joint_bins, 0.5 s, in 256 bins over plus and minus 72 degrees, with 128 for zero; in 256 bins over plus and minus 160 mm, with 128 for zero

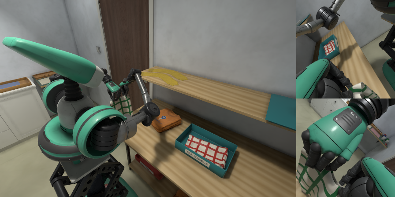R joints 77 -2 -56 75 83 -85 -35, 429 176 280, 0 1 -100, -24 97 1, 0, tips 16 34 124, 21 49 125, 3 47 125, -12 47 122, -28 49 109. L joints 74 82 -58 132 118 -69 -36, 326 169 277, -1 -2 -100, -10 99 -2, 0, tips 14 -31 124, 21 -45 124, 2 -46 125, -12 -46 120, -27 -49 109. Torso joints 279. Base. Camera -120 -588 786, 63 59 -51, 68 -74 -1

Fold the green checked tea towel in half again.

122 139 123 135 134 131 118 0 128 128 128 128 128 128 128 128 128 128 128 128 128 128 128 122 119 121 134 107 140 146 0 128 128 128 128 128 128 128 128 128 128 128 128 128 128 128 128 128 128 128
